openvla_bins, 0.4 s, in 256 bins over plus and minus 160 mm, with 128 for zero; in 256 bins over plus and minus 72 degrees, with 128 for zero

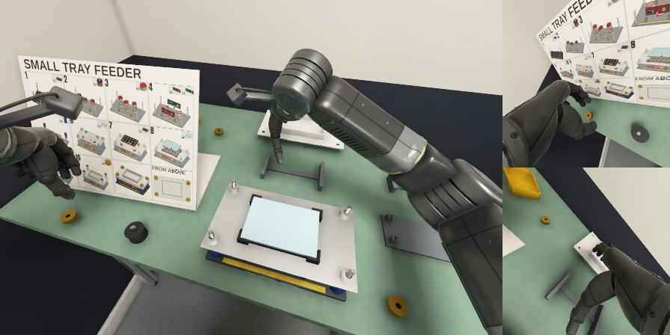R 66 -68 527, 2 69 72, 1 -72 69, 96, tips 15 -35 108, 21 129 107, 4 128 110, -12 121 110, -31 117 92. L -320 24 363, -3 70 71, 49 63 -60, 40, tips 15 -19 124, 24 -74 126, 7 -74 126, -10 -40 66, -21 -39 60. Base. Head 1 35. Camera 422, 0 -69 -72

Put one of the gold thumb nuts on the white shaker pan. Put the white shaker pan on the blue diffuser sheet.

132 123 132 128 129 129 254 128 135 134 128 123 132 128 123 132 128 127 131 130 124 132 125 130 131 128 133 133 105 128 128 128 128 128 128 128 128 128 128 128 128 128 128 128 128 128 128 128 128
